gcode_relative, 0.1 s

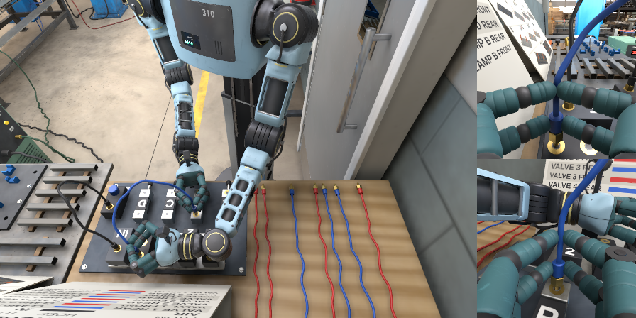R 425 142 942, 71 70 0, 70 -71 8, 2, tips 19 -5 132, 19 13 131, -19 13 131, -19 -10 130. L 611 86 962, 53 -85 -2, -85 -53 -1, 0, tips 19 7 109, 19 -8 108, -19 -13 109, -19 12 109. Base. Camera 670 483 1591, -52 -38 -77, -53 84 -6

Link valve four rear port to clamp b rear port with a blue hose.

T1 G91 G1 X0.0 Y0.0 Z0.0 A0.0 B0.0 C0.0 S0.0
T2 G91 G1 X0.5 Y0.0 Z-1.4 A0.0 B0.0 C0.0 S0.3
